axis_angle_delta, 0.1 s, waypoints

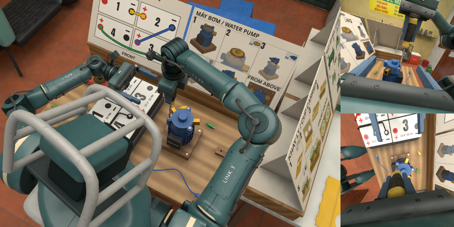R 438 18 312, 0 2 -100, 100 5 0, 29. L 464 129 244, 0 -100 -1, -100 0 1, 110. Base. Camera -98 -231 1163, 48 22 -85, 47 -88 3

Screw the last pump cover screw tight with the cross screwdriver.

right position: 0.1 0.1 0.0; rotation: -0.06 0.01 -1.00 7.1; gripper: 0.0
left position: 0.0 0.0 0.0
base: 0.0 0.0 0.0
